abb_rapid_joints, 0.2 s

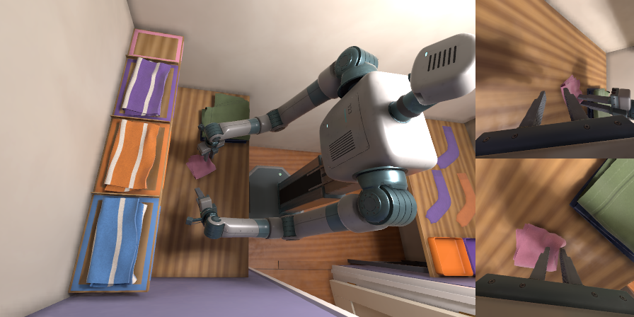R joints 16 1 -21 88 12 -99 80, 542 -94 36, 3 10 -99, -84 -53 -8, 27. L joints 10 5 1 93 43 -85 18, 584 124 92, 27 -62 -74, 17 -73 67, 46. Torso joints 939. Base. Camera 584 338 1202, -16 -35 -92, -98 -1 17
T_ROB_R: MoveAbsJ [16.1,1.4,-20.8,88.4,11.7,-99.2,80.0], vmax, fine, tool0;
T_ROB_R: g_MoveTo 26.8;
T_ROB_L: MoveAbsJ [10.1,5.0,0.8,93.2,43.4,-85.1,18.0], vmax, fine, tool0;
T_ROB_L: g_MoveTo 45.8;
Set_torso [939.1];
Set_base [0.0,0.0,0.0];

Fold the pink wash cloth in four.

T_ROB_R: MoveAbsJ [16.0,1.4,-20.7,88.9,11.8,-100.0,80.0], vmax, fine, tool0;
T_ROB_R: g_MoveTo 29.5;
